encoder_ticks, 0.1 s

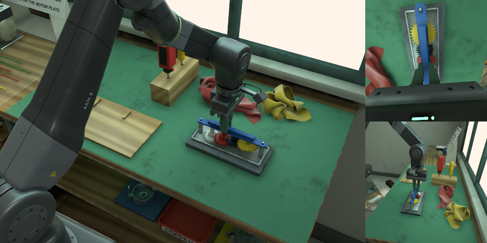R joints 12 52 76 0 52 80, 594 -185 84, 0 0 -100, -100 5 0, 11. Torso joints 492. Base. Camera -141 -452 826, 64 35 -68, 47 -88 -1
2189,2645,2914,2048,2635,2963,11,492,0,0,2048

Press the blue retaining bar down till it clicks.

2191,2642,2915,2049,2636,2962,0,493,0,0,2048
